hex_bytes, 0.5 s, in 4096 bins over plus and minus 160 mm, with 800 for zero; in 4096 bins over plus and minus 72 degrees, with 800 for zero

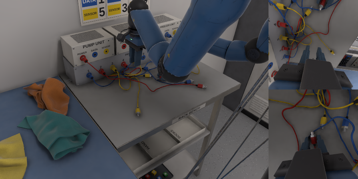R 150 608 948, -43 89 -16, -34 0 94, 28. L 12 482 867, -3 100 -2, 57 0 -82, 26. Base. Camera 629, 1 59 81, 100 -2 0

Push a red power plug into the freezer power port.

7F17FD81F800800800FFF800800800800800800B91800800800
